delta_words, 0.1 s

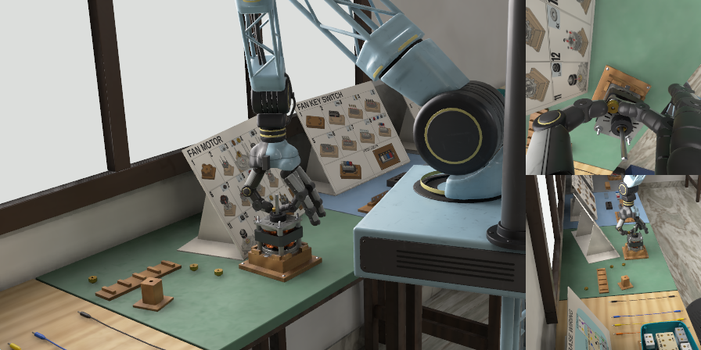R -1 606 1727, -1 100 0, 94 1 -33, 14, tips 0 -20 157, 30 99 174, 0 17 159, -30 102 173. Base. Camera 1524, -2 29 96, 100 6 0

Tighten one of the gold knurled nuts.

R right 0 cw 16 close 14t500504498i500496502m500492496r500495502 B500500500
